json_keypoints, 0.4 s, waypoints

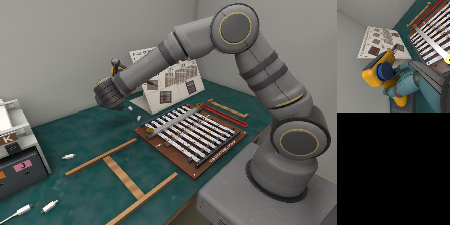R 605 151 190, 100 -7 -4, -8 -80 -59, 35, tips 13 20 106, 21 72 107, 2 62 106. Base. Camera 22 441 450, 61 -59 -52, -69 -73 2
{"arm": {"points": [485.4, 159.7, 194.3, 607.2, 172.9, 205.7, 602.8, 129.2, 173.4], "thumb": [13.2, 20.0, 106.1], "index": [20.9, 72.2, 107.5], "middle": [1.7, 62.0, 105.6]}, "base": [0.0, 0.0, 0.000]}

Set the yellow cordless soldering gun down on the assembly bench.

{"arm": {"points": [549.2, 222.3, 179.0, 659.7, 268.0, 157.0, 666.2, 230.7, 147.0], "thumb": [18.1, 51.8, 95.4], "index": [18.7, 54.5, 106.3], "middle": [3.1, 45.9, 99.9]}, "base": [0.1, 0.1, 0.000]}
